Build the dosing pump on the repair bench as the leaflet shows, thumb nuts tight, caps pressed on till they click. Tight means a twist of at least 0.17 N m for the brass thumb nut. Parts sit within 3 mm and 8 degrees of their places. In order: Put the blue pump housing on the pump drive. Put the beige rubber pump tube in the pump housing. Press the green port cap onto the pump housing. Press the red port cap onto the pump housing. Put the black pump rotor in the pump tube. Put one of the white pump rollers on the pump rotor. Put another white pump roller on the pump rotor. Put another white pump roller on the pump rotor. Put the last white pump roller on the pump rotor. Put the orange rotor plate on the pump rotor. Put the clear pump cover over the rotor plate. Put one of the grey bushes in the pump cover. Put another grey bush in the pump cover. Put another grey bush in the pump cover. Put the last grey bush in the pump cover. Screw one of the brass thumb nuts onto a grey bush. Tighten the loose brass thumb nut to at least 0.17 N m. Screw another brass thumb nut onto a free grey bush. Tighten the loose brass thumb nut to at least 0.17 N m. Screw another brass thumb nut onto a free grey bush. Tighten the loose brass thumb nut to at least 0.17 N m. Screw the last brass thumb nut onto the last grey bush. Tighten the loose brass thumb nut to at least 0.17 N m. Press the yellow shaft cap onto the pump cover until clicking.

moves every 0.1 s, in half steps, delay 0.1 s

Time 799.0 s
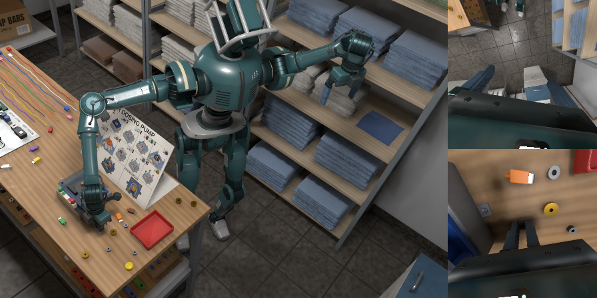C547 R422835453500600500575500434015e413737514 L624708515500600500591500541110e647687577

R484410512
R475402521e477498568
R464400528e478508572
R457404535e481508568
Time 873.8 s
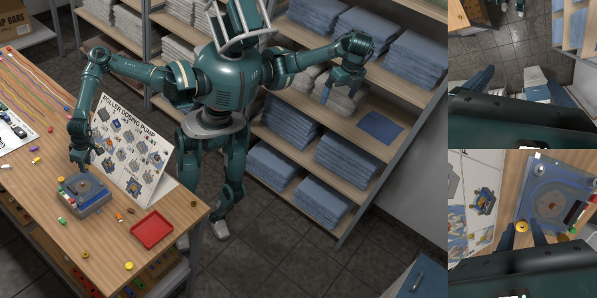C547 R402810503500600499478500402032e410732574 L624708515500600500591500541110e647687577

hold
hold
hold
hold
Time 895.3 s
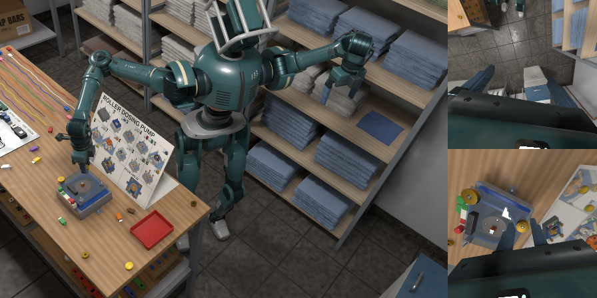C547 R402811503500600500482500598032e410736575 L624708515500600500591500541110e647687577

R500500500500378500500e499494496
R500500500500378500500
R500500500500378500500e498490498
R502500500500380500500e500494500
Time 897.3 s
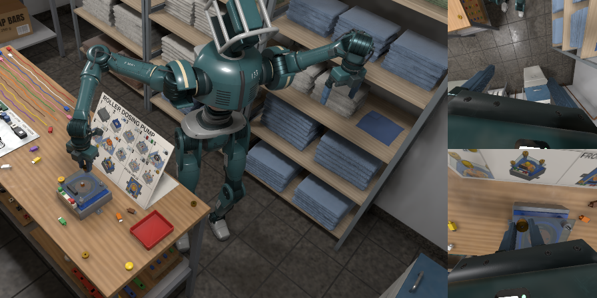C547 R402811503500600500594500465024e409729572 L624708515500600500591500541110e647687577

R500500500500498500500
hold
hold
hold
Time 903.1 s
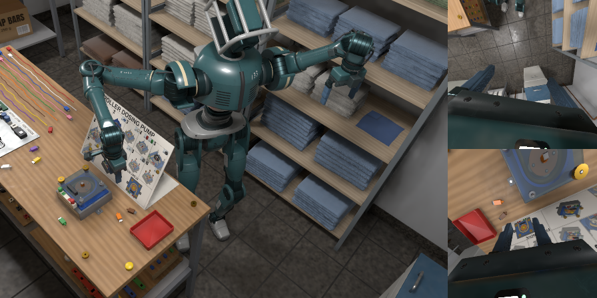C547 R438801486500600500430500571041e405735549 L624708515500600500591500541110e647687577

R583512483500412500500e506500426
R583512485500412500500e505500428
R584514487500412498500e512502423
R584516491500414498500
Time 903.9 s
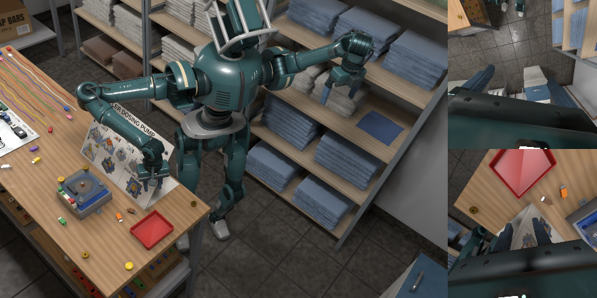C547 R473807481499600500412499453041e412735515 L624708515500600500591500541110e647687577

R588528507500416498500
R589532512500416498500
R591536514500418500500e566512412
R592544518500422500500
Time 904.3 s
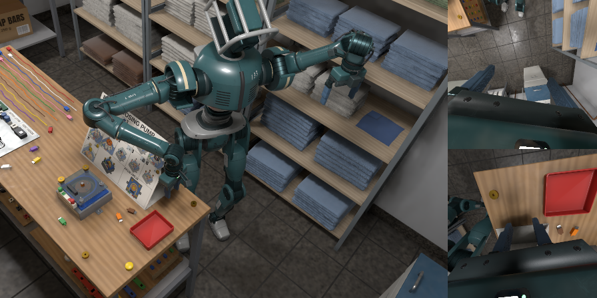C547 R492813482500600500455500411041e424739497 L624708515500600500591500541110e647687577

R588550522500428498500
R568558521500442498500
R542554516498460498500
R519534507500480498500
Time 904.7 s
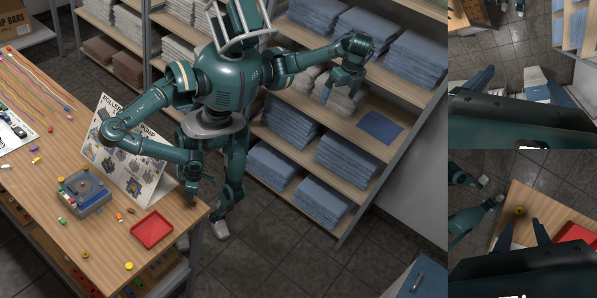C547 R508824486499600500501500400041e439744485 L624708515500600500591500541110e647687577

R508512503
R500502500500500500500
hold
R498502500
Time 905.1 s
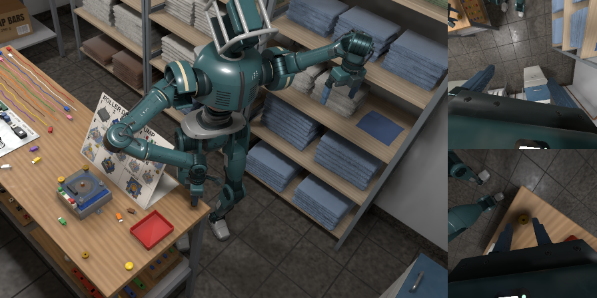C547 R509827487500600500507500400041e440745484 L624708515500600500591500541110e647687577

R499518496
R499534494498502500500
R501540496
R500534498
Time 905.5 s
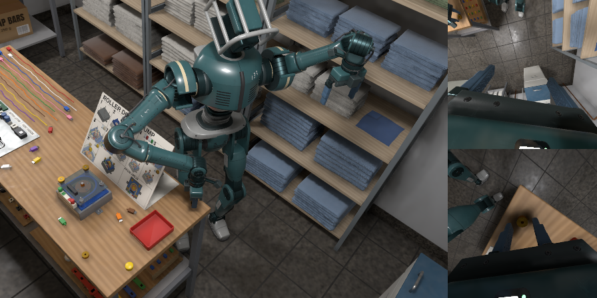C547 R509833486500600499506499400041e441747484 L624708515500600500591500541110e647687577

R500520500
hold
hold
R500500500500500500472
hold
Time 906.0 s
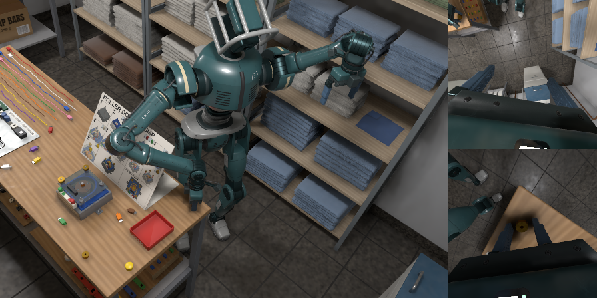C547 R509835486500600499506499400041e442749484 L624708515500600500591500541110e647687577

hold
hold
hold
hold
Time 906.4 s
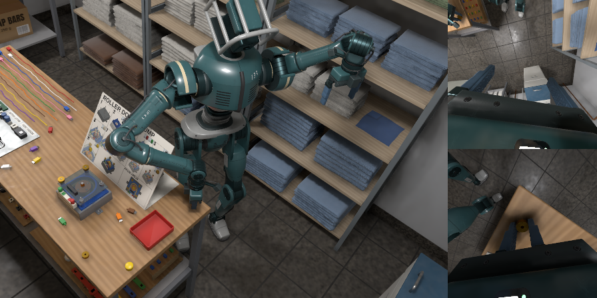C547 R509835486500600499506499400024e442749484 L624708515500600500591500541110e647687577

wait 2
R494466497500498500500
R481432489500492500500e472458512
R453420472500484500500e443446533
R423428460500476502500
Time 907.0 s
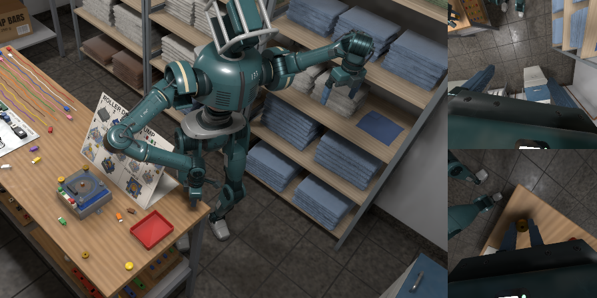C547 R506826484500600499510499401024e436742487 L624708515500600500591500541110e647687577

R403440457500468500500
R394448462500464500500
R387458469500460502500
R384462475500458502500
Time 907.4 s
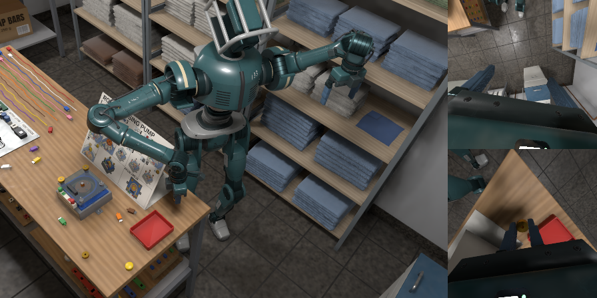C547 R486814476501600499533499405024e418736505 L624708515500600501591500541110e647687577

R381468484502456502500
R380470492500454502500
R379474502500454502500e466504604
R378476510500456502500
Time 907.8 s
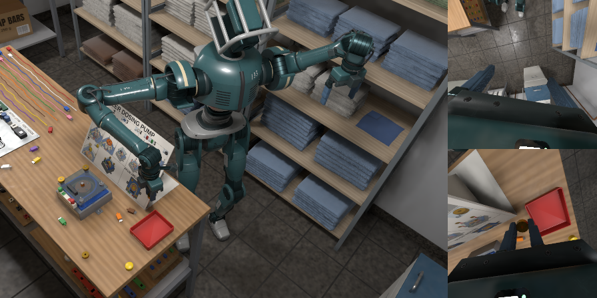C547 R461807474500600499561499420024e408735527 L624708515500600501591500541110e647687577

R380480521502458500500
R379484529500460502500
R384488537500462502500
R389494544500466502500e501498587
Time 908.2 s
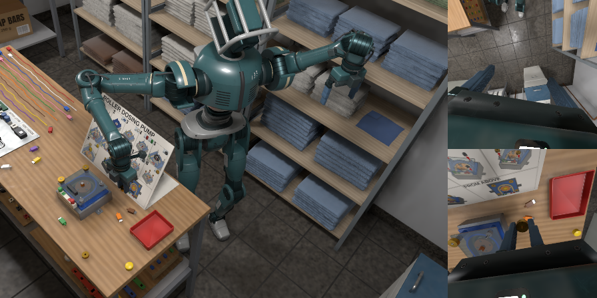C547 R436804479501600499581499441024e405735548 L624708515500600501591500541110e647687577

R410504543502476500500e503500571
R435510536500484500500e507502551
R467508520
R489504507
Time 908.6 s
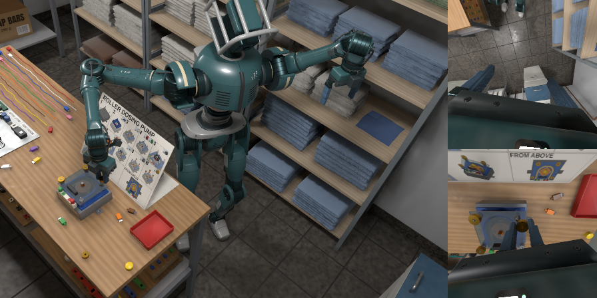C547 R419804487501600499589499455024e406735560 L624707515500600500591500541110e647687577

hold
hold
hold
hold
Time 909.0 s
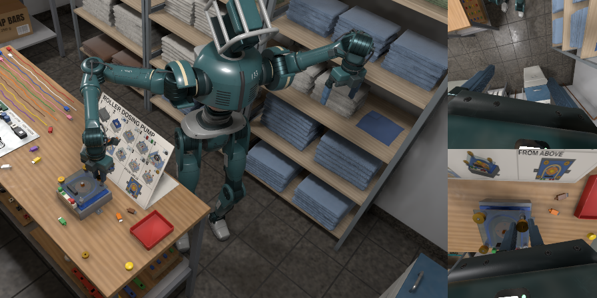C547 R419805487501600499589499455024e406735559 L624708515500600500591500541110e647687577

R502500502
R504504503
R502510502
R502512500
R500512500
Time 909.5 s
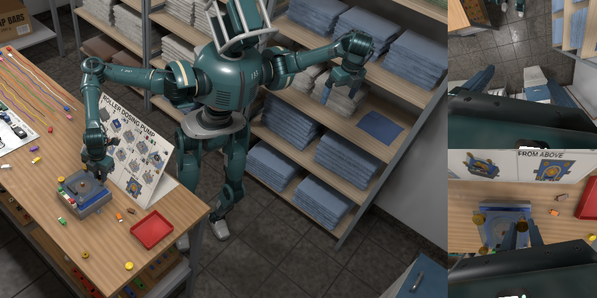C547 R419806487501600499589499455024e406735559 L624708515500600500591500541110e647687577

R500510500
R500510500
R500512500
R500512500
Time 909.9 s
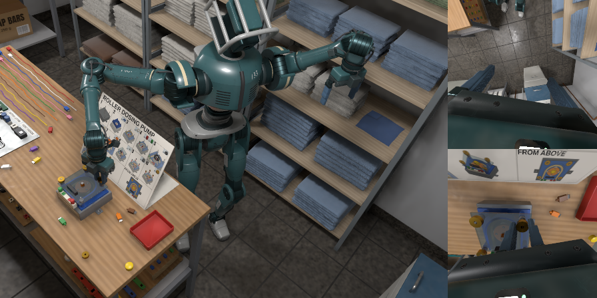C547 R420808487501600499589499455024e406735559 L624708515500600500591500541110e647687577

R500512500
hold
R498502500
hold
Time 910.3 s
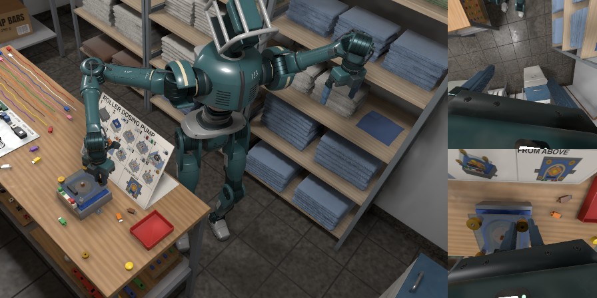C547 R420810487501600499589499455024e406735558 L624708515500600500591500541110e647687577

hold
R498502500498548500500e501508506
R498502500498598500500e501512504
R498502500500622498500e501516508
R498502500500624498500
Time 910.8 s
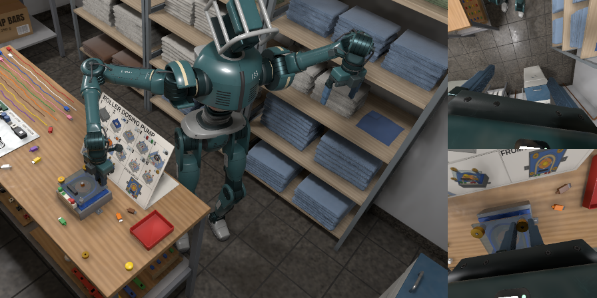C547 R420810487500600499562499421024e406737559 L624708515500600500591500541110e647687577

R498502502498624498500e501508504
R498502502498622500500e501508504
R498502502500622498500e501512504
R498502502500622498500e501512504
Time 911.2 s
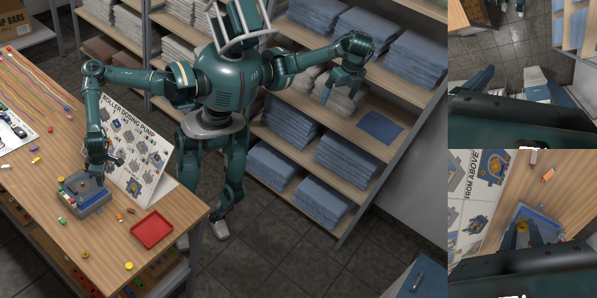C547 R420810488500600499478499402024e406738560 L624708515500600501591500541110e647687577

R498502502500624498500e501512504
R498502502500624500500e501512504
R498502502500624498500e501512504
R498500502500622498500e502512502
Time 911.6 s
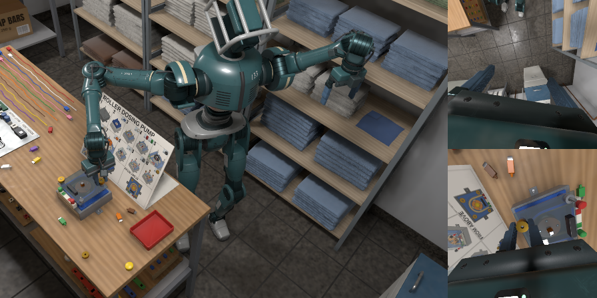C547 R420810488500600498411500455024e407741560 L624708515500600500591500541110e647687577

R498500502500622498500e503518506
R498500502500622498500
R498500502500624498500e502512500
R498500502500624498500e504520503
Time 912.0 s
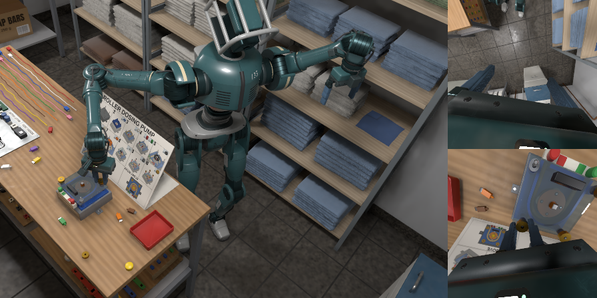C547 R420810488501600498408501540024e407744561 L624708515500600500591500541110e647687577

R498500500500624498500
R498500500500622498500e503518504
R498500500498622498500
R498500500498622498500e504518503
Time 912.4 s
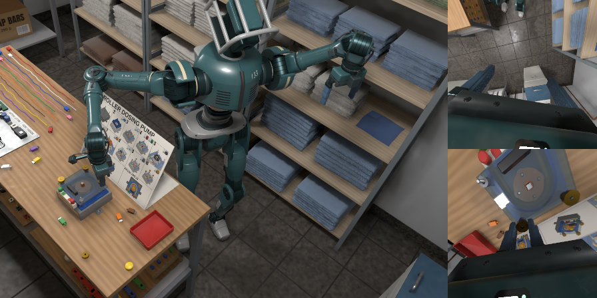C547 R420810488500600499473501596024e408747561 L624708515500600500591500541110e647687577

R498500500498624498500e504518503
R498500500498624498500e505524505
R498500500498622498500e508526503
R496500499500614498500
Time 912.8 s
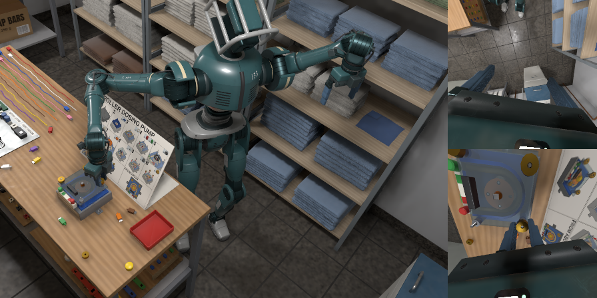C547 R420810487501600498557501582024e409752562 L624708515500600501591500541110e647687577

R496500499500574500500
R498500500500522500515
R498500500500458502508e498494498
R498500500500408502500e496486497
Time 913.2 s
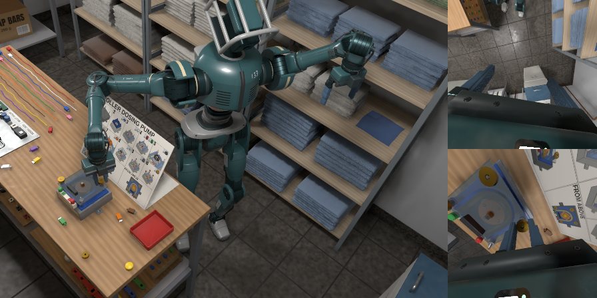C547 R420811488501600498584500554033e409752562 L624708515500600500591500541110e647687577

R500498500500382502500e496484497
R502498500500378502500
R502500500500378502500e496482497
R500500500500378502500
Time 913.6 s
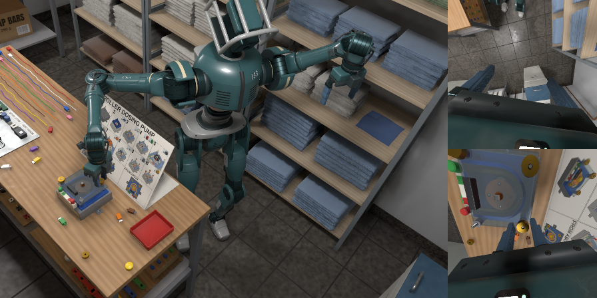C547 R420810488500600498518502598032e408748562 L624708515500600500591500541110e647687577

R500500500500378502500e498488498
R500500500502378502500
R500502500500378502500e499488496
R500502500500380502500
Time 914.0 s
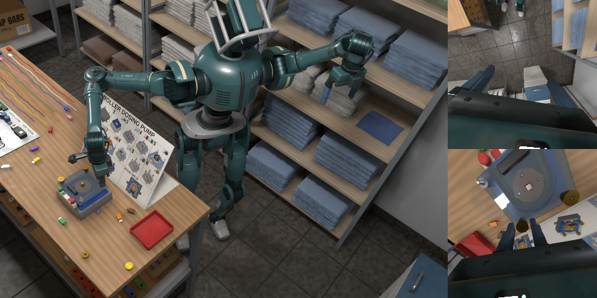C547 R420810487500600499435501576032e407745561 L624708515500600500591500541110e647687577

R500500500500380502500e498490498
R500498500500378502500
R500500500500378502500e498486500
R500500500502378502500e498490498
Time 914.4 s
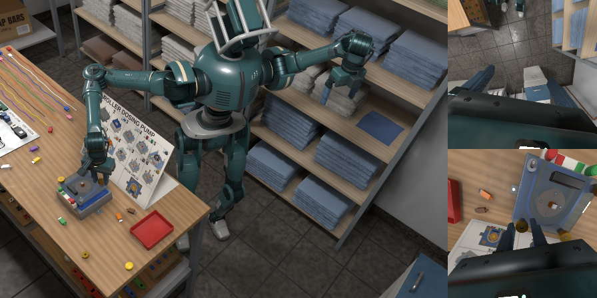C547 R419810488500600498400500500032e407741561 L624708515500600501591500541110e647687577

R500500500502378502500
R500500500500380500500e498486498
R500500500500380500500e498488498
R500500500500378502500e500494500
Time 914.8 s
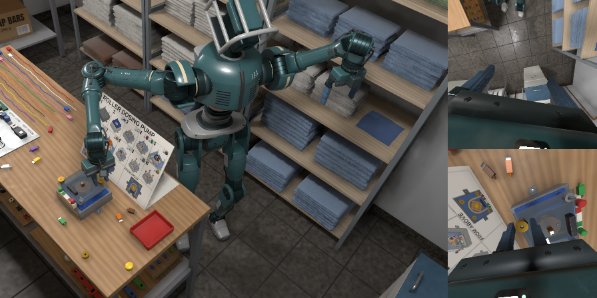C547 R420810487501600498436499423032e406739560 L624708515500600500591500541110e647687577

R502500500500378502500
R500500500500380502500e499486496
R500502500500378502500e499490496
R500500500500378502500e500498500
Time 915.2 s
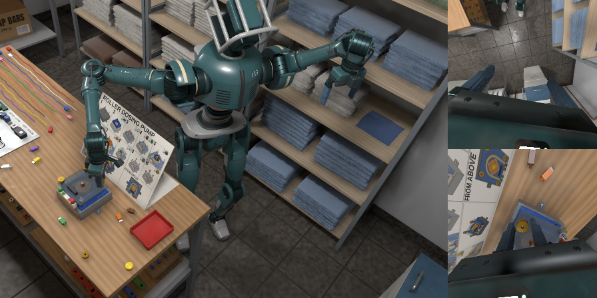C547 R419810488500600498518498402032e406737559 L624708515500600501591500541110e647687577

R500500500500378502500
R500502502502380502500e499488494
R500500500502380502500e499490496
R500500500500386502482
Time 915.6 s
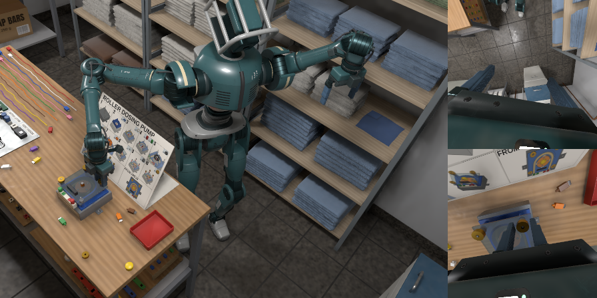C547 R420810488500600499587499450032e406735559 L624708515500600500591500541110e647687577

R500500500500424500500e502498502
R500500500500464500500
hold
hold
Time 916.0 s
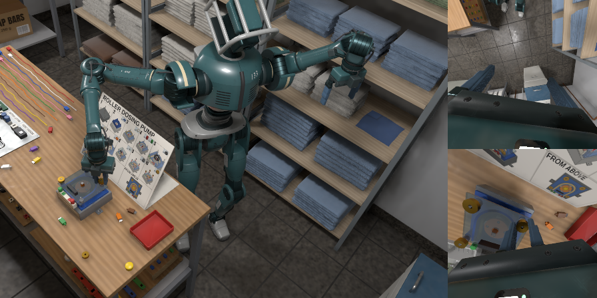C547 R420810487501600498600499495024e406735559 L624708515500600500591500541110e647687577

hold
R500500502500550500500
R500500502500598498500e502508502
R500500502500620498500
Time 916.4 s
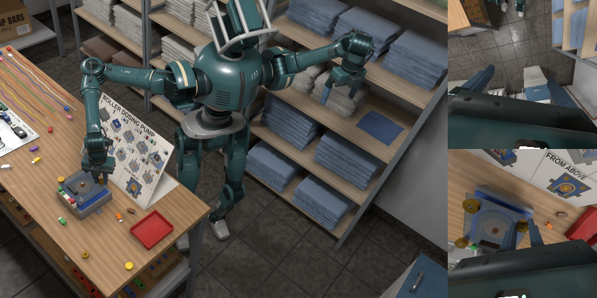C547 R420810487500600498596499473024e406735559 L624708515500600501591500541110e647687577

R500500502500622498500e501512506
R500500502500622498500
R500500500498622498500e501514506
R500500500498622498500
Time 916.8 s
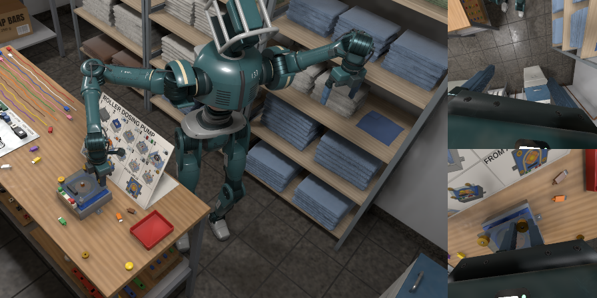C547 R420811487500600499541499409024e406737559 L624708515500600500591500541110e647687577

R500500500498622498500e501514504
R500500500498622498500
R500498500498622498500e501510506
R500498500498622498500e501512506
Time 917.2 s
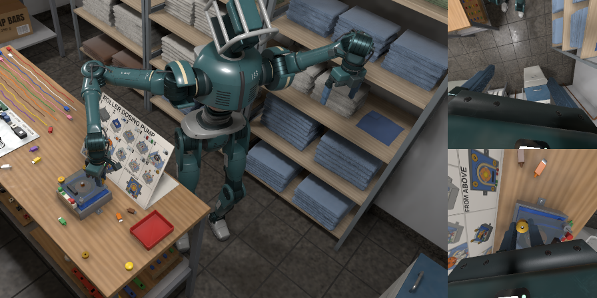C547 R420811488500600499456499410024e406739559 L624708515500600500591500541110e647687577

R500498500498622498500e503518508
R498498500498622498500
R498498500500624498500e502512502
R498498500500624498500
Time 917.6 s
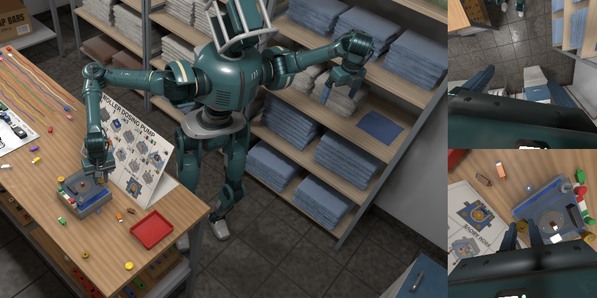C547 R420811488501600498403500477024e407742560 L624708515500600500591500541110e647687577

R498498500500622498500e502514502
R498498500500622498500e501514504
R498498500498622498500e503518504
R498498500498622498500e503516506
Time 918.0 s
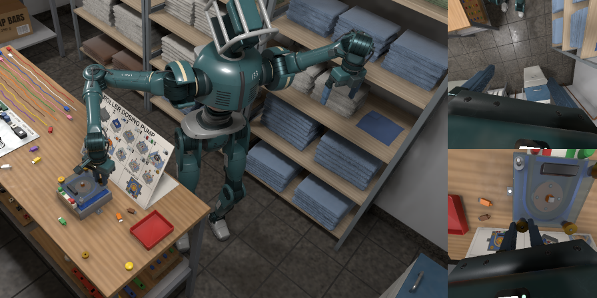C547 R420811488501600499420501560024e407745561 L624708515500600501591500541110e647687577

R498498500498622498500e504516503
R498498500500622498500e503520504
R496498499500622498500
R496498499500622500500e503516504
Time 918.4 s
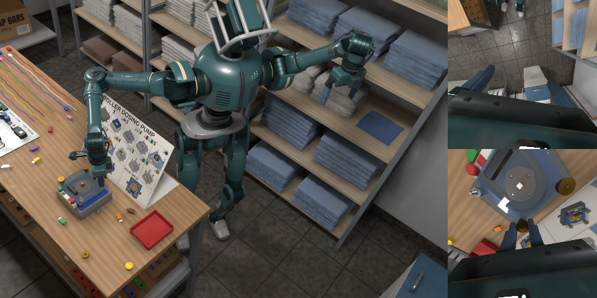C547 R420811488501600499495501600024e408748561 L624708515500600501591500541110e647687577

R496498501500624500500e505522505
R496498501500624500500
R496498501500614500500e506522503
R496498501500574500500
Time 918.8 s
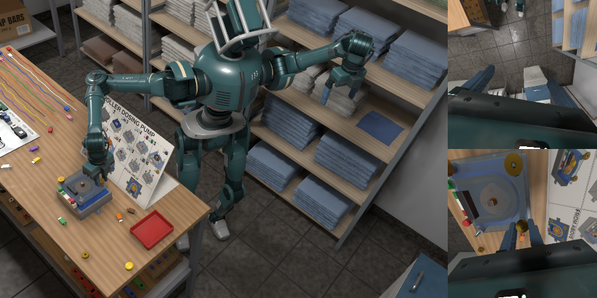C547 R420811487501600499574501568024e409752562 L624708515500600501591500541110e647687577

R496498501500522500514
R496498501500456500508
R500498500500406500500e496484501
R502500498500382502500
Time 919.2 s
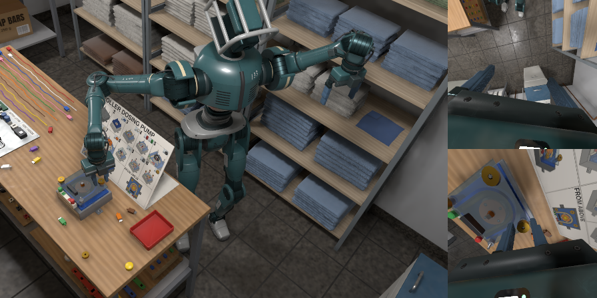C547 R419811488501600498574500568033e408751562 L624708515500600500591500541110e647687577

R502500498500378502500e496484499
R500500500500378502500
R500500500500380502500e496484497
R500500500500380502500
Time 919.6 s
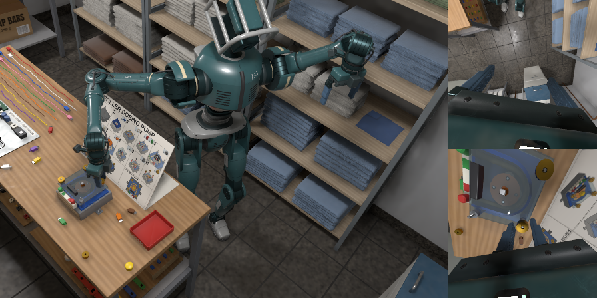C547 R420811488501600498495502600032e408747561 L624708515500600500591500541110e647687577

R502500500500378502500e498488498
R500500500500378502500
R500500500500378502500e498488500
R500500500500378502500
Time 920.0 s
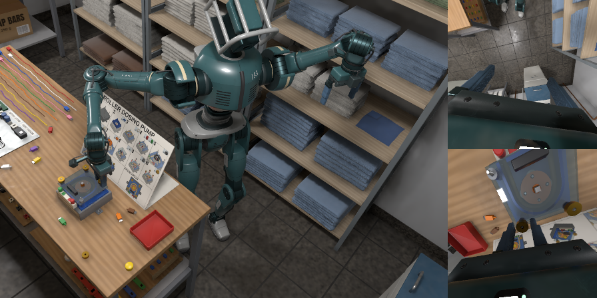C547 R420811488501600498421502561032e407744561 L624708515500600500591500541110e647687577

R500500500500378502500e498488500
R500500500500380502500
R500500500500380502500e498488498
R500500500502378502500
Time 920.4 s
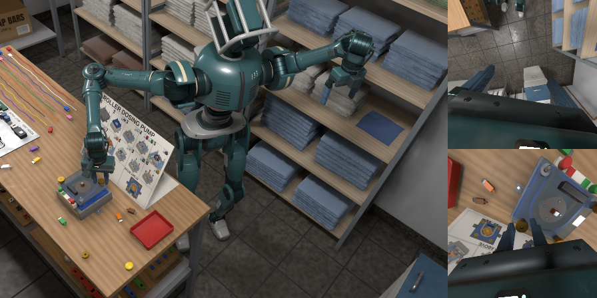C547 R420811488501600498402500478032e407741560 L624708515500600500591500541110e647687577

R500500500500378502500e500494498
R500500500500378502500
R500502500500380502500e499488496
R500502500502380502500e498494498
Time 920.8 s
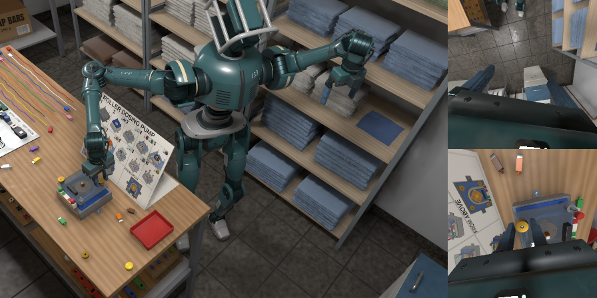C547 R420811488500600498454499411032e406738560 L624708515500600500591500541110e647687577

R502500500500378500500
R500498500500378500500e498486498
R500500502500378502500e500492498
R500500500500378502500
